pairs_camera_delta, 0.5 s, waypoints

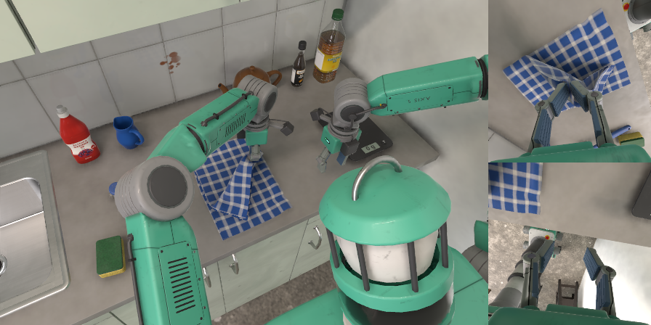R 228 3 890, 1 60 80, 91 -33 24, 47. L 27 -21 938, 0 59 80, 12 80 -59, 5. Base. Camera 884, 0 -60 -80

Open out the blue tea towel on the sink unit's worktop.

R: position x=-107 y=+81 z=+80 rotation rx=+0.0 ry=-0.3 rz=+0.3 | L: position x=-105 y=-57 z=+3 rotation rx=+0.8 ry=+9.3 rz=+13.9 grip=-5 | base forward=+0 left=+0 turn_left=+0.0
